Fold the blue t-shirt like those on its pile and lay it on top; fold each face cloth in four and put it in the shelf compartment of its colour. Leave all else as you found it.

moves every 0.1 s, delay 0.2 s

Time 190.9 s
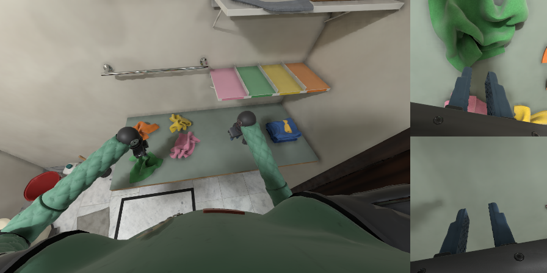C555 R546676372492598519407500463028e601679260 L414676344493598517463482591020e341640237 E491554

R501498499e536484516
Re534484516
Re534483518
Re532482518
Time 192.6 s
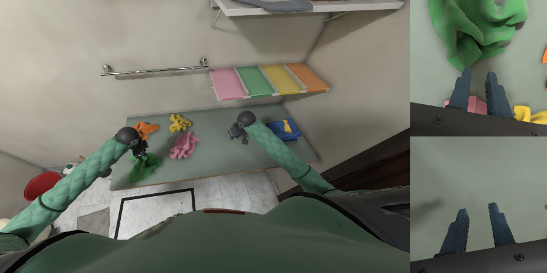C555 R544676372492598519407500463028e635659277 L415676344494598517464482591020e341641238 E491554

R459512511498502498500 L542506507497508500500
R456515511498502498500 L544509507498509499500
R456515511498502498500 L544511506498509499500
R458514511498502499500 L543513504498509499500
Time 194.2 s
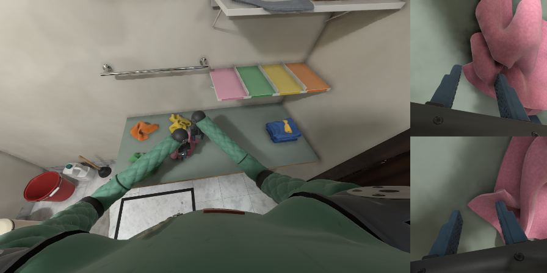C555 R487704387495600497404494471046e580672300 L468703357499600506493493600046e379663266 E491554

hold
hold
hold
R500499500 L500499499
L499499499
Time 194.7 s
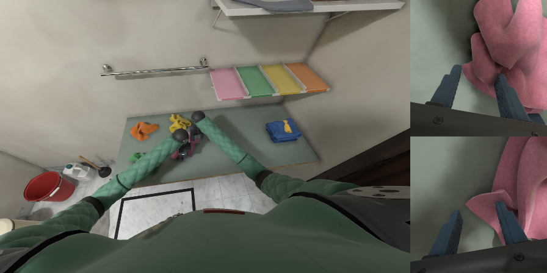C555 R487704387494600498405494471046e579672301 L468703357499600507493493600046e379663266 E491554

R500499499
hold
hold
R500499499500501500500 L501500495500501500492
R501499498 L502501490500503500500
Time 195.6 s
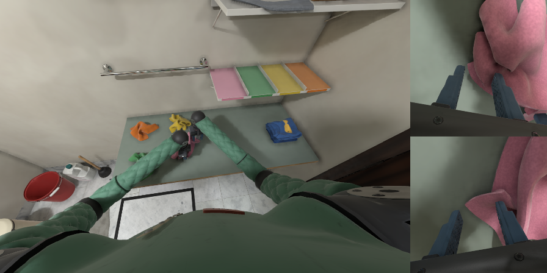C555 R487705387494600498404494473046e578672300 L468705354500600507497493600038e377663264 E491554

R501504499 L502505500500503500500
R501505499500501500500 L501505503500502500503
R500507499 L502504507
R500507499 L502504510500500500500
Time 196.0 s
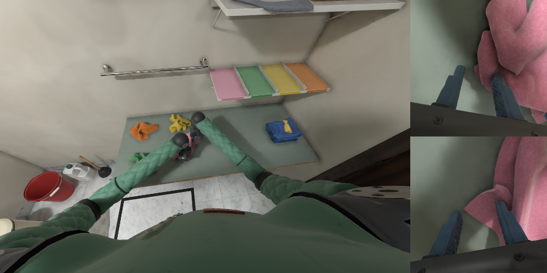C555 R487706387494600498403494476046e578672299 L469707352501600506501494600038e377663264 E491554

R500506499 L502505508500500500496
R501505499 L501506504
R501504499 L500507500
R501503499 L500508499
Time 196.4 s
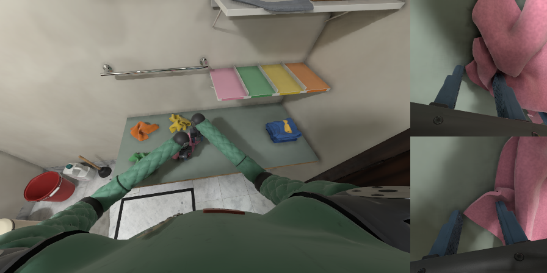C555 R487710387494600498403494476046e578673298 L469709356501600506502494600036e378663266 E491554

L500508500
hold
hold
R501502500 L499496499
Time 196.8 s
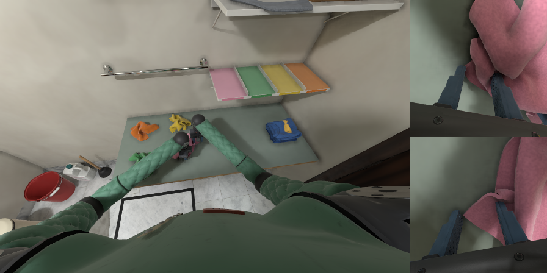C555 R487711387494600498403493476046e578673299 L469709357502600507502493600036e378663267 E491554

L497484497499499501500
L495471493499498502500
L493461488499497502500
L490463481499496501500
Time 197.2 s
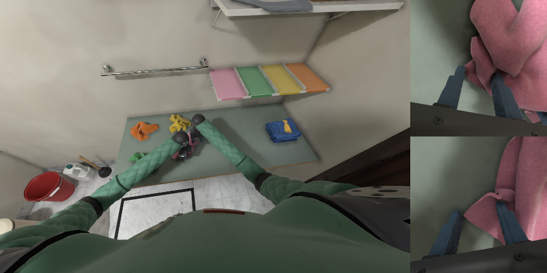C555 R487710387493600498403493476046e578673299 L469707356501600506502494600037e377662267 E491554

L489470477499495500500
L490478477500495500500
L491485483500496500500e494500489
L496492490
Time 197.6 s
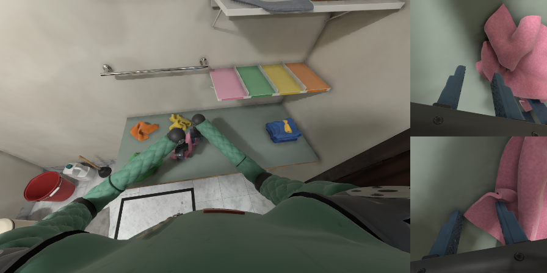C555 R487710387493600498403493476046e578673298 L464691348500600505496495600037e371660263 E491554

hold
hold
hold
R501502499501500499492
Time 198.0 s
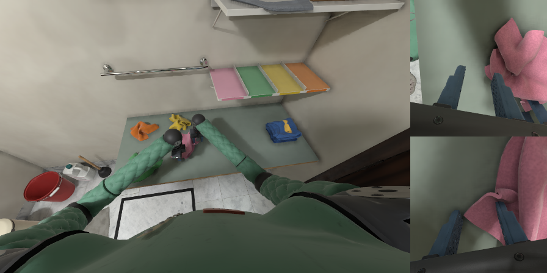C555 R487710387493600498403493476046e578673298 L462689345500600505493495600037e371660261 E491554

hold
hold
R502502500500500499492
hold
R503502500500500499492
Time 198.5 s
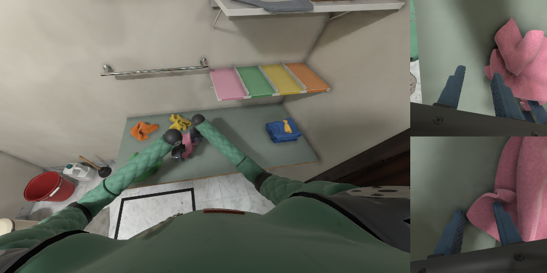C555 R486710387493600498403493476032e578673299 L463689345500600505493495600037e371660261 E491554

hold
R503501499501500499492
hold
R503502499500500499492
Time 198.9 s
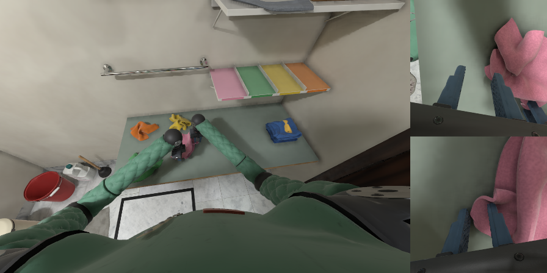C555 R487710387494600498403493476018e578673298 L463689345500600505493495600037e371660261 E491554

hold
R503502499500500499496
hold
R503502499500500500497
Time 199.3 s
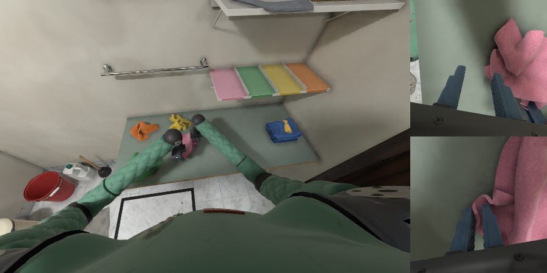C555 R487710387494600498403493476011e578673299 L463689345500600505493495600037e371660261 E491554

hold
hold
hold
R503502499500501499497
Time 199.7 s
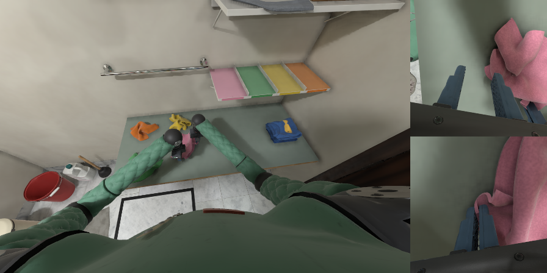C555 R487710387493600498403493476004e578673298 L463689345500600505493495600037e371660261 E491554

hold
hold
R507495499
R513487498500502499500
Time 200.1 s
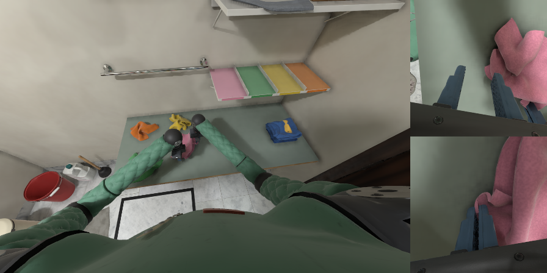C555 R487710387493600498403493477003e578673298 L463689345500600505493495600037e371660261 E491554

R518484499500503500500
R521484500500503501500
R525489500500502501500
R527494500500502502500 L500499499
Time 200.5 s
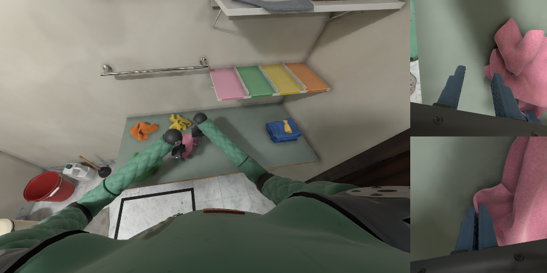C555 R491706387493600499403493479003e581673297 L463689344500600505493495600037e371660260 E491554

R529497501
R528497501499501502500
R531498502499501502500
R533499501499502502500
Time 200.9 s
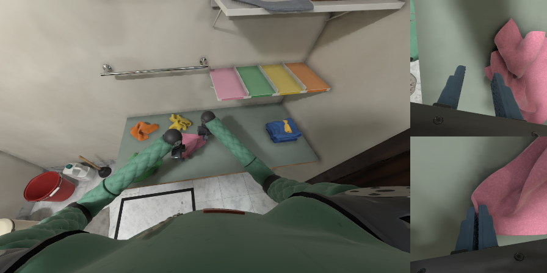C555 R502704387491600499402491481003e590672294 L462689345500600505493495600037e371660260 E491554

R534499500
R535498500500502501500
R535498501500502502500
R532498500
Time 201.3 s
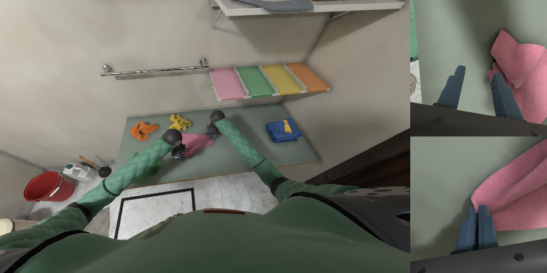C555 R516703388489599498402488483003e600671290 L462689344500600505493495600037e370660260 E491554

R526498500
R518498500
R510499500
hold
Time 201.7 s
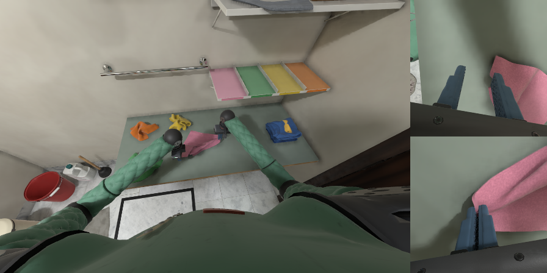C555 R528703389487599498402487485003e607670287 L462689345499600505493495600037e370660260 E491554

R500499499500501501500
hold
hold
hold
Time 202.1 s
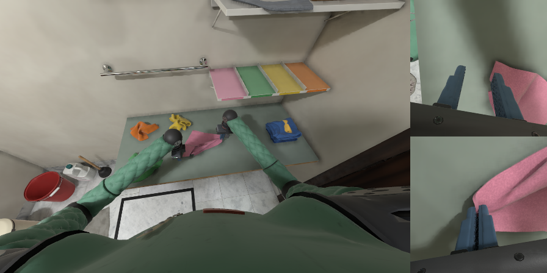C555 R530703389486599498402486485003e607670287 L462689345499600505493495600037e370660260 E491554

hold
R499499499
hold
R499498499
hold
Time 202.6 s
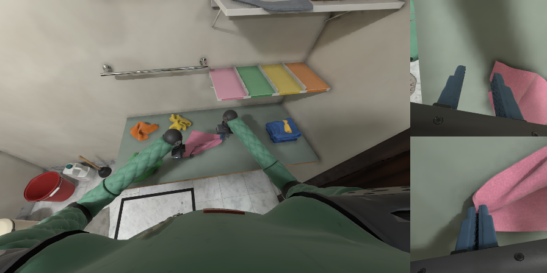C555 R529703389486599498402486485003e607670287 L462689345499600505493495600037e370660260 E491554

hold
hold
L501498510500499500510
L503498523499497500500
L505500534498496499500
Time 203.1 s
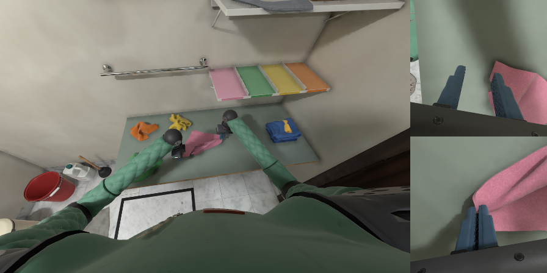C555 R529703389486599498402486485003e607670287 L462689345499600505493495600037e371660262 E491554

L507502541498495499500
L507503543499494500500
L508501543499494500500
R500498498500500500500 L508501541499494500500
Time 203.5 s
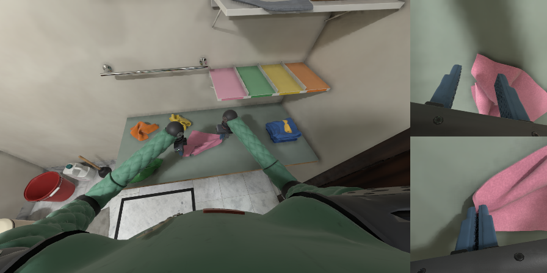C555 R529703389486599498402486485003e607670287 L464690360500600502487498599047e379661272 E491554

L508501539499495500500
L508503538499495499500
L509505538499494499500
L510509536499494499500
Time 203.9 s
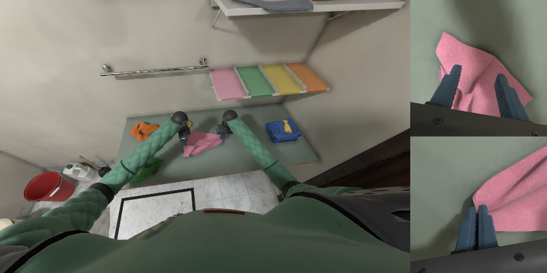C555 R529703388486599498402486485003e607670286 L467691377500600500479500598047e388659284 E491554

L511512534499495500500
L512515534498495500500
L514517535498495499500
L514519533499495499500
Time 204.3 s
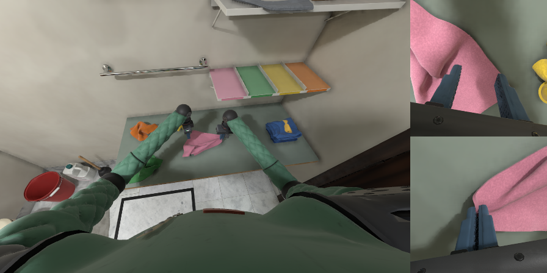C555 R529703388486599498402486485003e607670286 L471695390501600498472502596047e395658292 E491554

L512519527499495499500
L509515521
L506511515500498500500
L502504507
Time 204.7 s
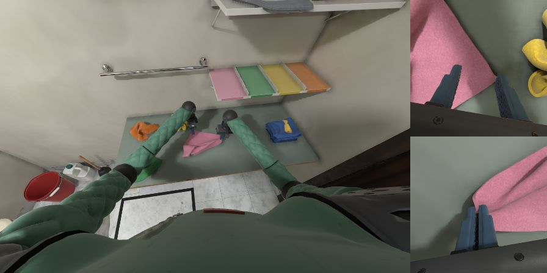C555 R529703388486599498402486485003e607670286 L477703404502600494465506593047e407656301 E491554

L500500501500499500500
hold
hold
hold
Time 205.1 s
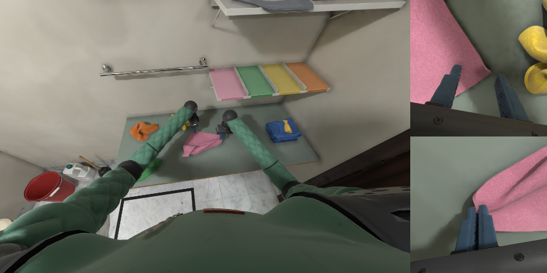C555 R529703388486599498402486485003e607670286 L478706408502600494463507593047e411655304 E491554

hold
hold
L498498499
hold
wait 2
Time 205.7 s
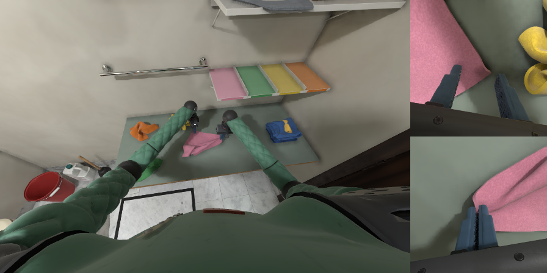C555 R529703388486599498402486485003e607670286 L478706408502600494463507593047e410655304 E491554

L500502498
L501505498501500500500
L501506498
L501506499
L501507498
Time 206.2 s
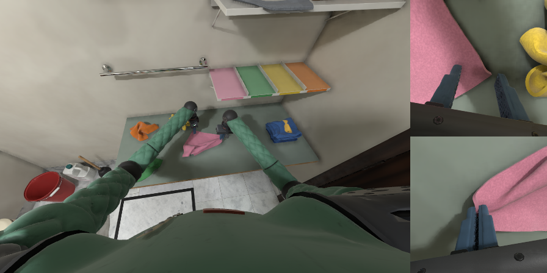C555 R529703388486599498402486485003e607670286 L478708408502600494463506593047e411656303 E491554

L500506498
L500503498
hold
hold
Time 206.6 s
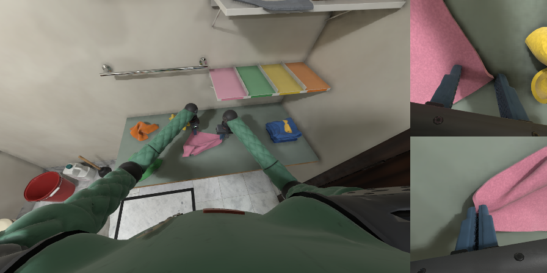C555 R529703388486599498402486485003e607670286 L479711408502600495463506593047e411656303 E491554

L500501498501500500492
hold
L500501499
L499501500500499500492
hold
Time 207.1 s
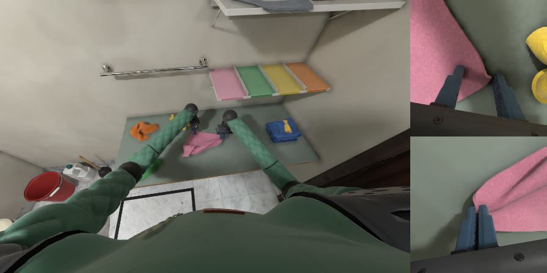C555 R529703388486599498402486485003e607670286 L479711408502600495463505593039e411656303 E491554

L499501500500500500492
hold
L498502500501500500492
hold
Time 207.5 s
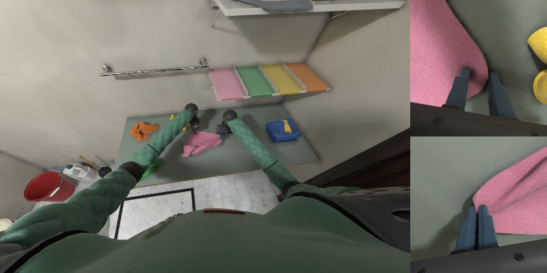C555 R529703388486599498402486485003e607670287 L479711408502600494463507592025e412656304 E491554

L498502501501500500493
hold
L498502501501500500495
hold
